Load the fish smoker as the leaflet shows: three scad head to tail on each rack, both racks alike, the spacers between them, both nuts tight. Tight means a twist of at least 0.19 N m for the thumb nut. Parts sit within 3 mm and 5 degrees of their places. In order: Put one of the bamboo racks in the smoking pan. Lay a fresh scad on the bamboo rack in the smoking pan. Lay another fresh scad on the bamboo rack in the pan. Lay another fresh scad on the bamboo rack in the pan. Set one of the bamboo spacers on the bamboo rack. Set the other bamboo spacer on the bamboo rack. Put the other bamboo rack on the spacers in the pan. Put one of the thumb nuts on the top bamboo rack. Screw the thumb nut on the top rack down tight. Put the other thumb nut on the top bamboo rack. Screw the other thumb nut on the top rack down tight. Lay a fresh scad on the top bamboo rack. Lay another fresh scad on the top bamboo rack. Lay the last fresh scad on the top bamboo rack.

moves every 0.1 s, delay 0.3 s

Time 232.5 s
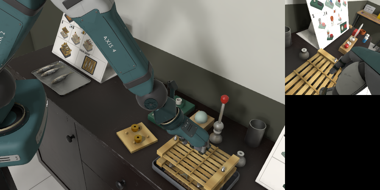C537 R534650394510593535585510449023t515521624i516573625m506543574e450527390

R477511524498491500500
R478512524498491500500
R478511524497490500500
R477511523497490500500
R478511521498490500500
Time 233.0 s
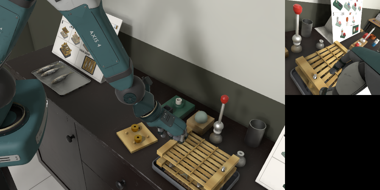C537 R520655405504595531593508464023t515521624i516573625m506543574e448526395

R479512521498491499500
R480513521499492499500
R481515520499492499500
R482516519500493499500
R484516518500494498500
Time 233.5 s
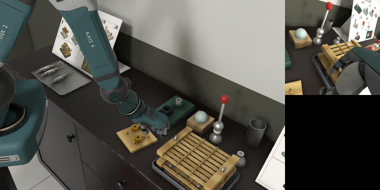C537 R508661416500596526598505481023t515521624i516573625m506543574e449527400

R485516516500494498500
R486517513500496499500
R489517510501497500500
R494511506
R498504502
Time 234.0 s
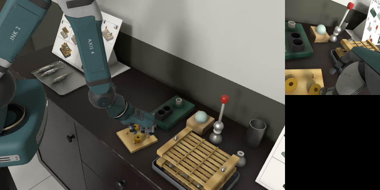C537 R499670425500597526600502493023t515521624i516573625m506543574e457533406

R499500500500500500500
hold
R500500500
R500503500
R500505500
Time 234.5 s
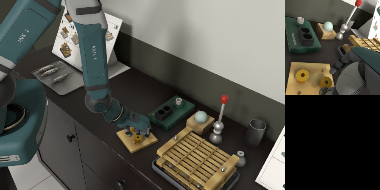C537 R496674427499597526600502495023t515521624i516573625m506543574e459536408

R501506500
R501507500
R501507500
R500507500
hold
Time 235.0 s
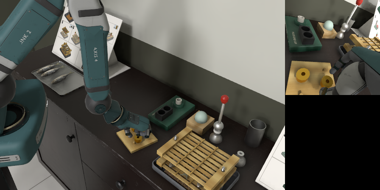C537 R497676427499597526600502495023t515521624i516573625m506543574e462538409

hold
hold
Rt500504501i500495500
hold
Rt500504500
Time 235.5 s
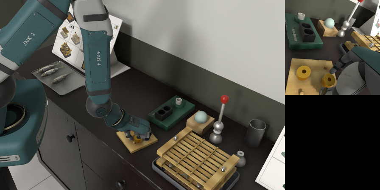C537 R497678427499597526600502495022t515521624i516573625m506543574e464540410

Rt500505500i500495500
Rt500505500i500495500
Ri500495500
Rt500501499i500498499
Rt500505498i500495498m500500499
Rt500509497i501491497m500500497
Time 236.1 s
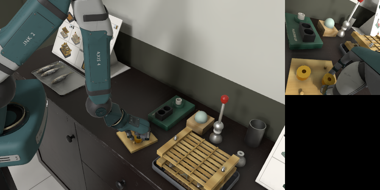C537 R497678427499597526600502495013t516526625i516566626m506543574e464540410

Rt500511497i501490497
Rt501510498m500500497
R500499500m500500497
R501492500m500500497
R503484499m500500497
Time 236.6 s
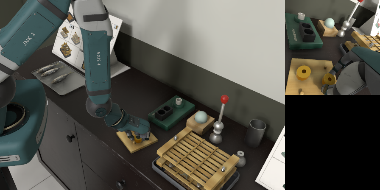C537 R497678427499597526600502495012t515528624i515565625m507543571e464540410

R504481497500501500500
R505481495500502500500m500500497
R508482492500503500500
R509483489500504500500
R511482488500504500500m500500497
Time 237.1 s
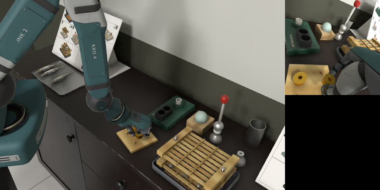C537 R498671426500597526600502494012t515527624i515565625m507544567e457533407

R512481487500504500500
R512481487500504500500
R513482486500504500500m500501499
R514485484500505500500
R515487482500505500500
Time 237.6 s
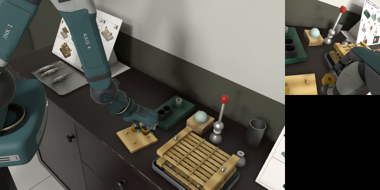C537 R504661420502596526599502486012t515527624i515565625m507544563e448527401

R517488481499505500500
R517489481500505500500
R518489481500505500500
R518489480500505500500
R518489479500505500500
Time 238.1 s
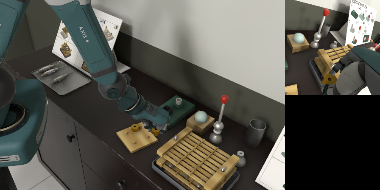C537 R513654411504597526597502477012t515527624i515565625m507545563e444524396

R519489479500505500500
R519491480500505500500
R520493480500504500500
R522497481499504499500
R523500483500503499500
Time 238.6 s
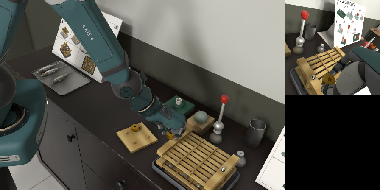C537 R524648401506597525594503467012t515527624i515565625m507545563e443524393

R523502484500503500500
R523502485500503500500
R522502485500503500500
R522501485500503499500
R521500486500502499500
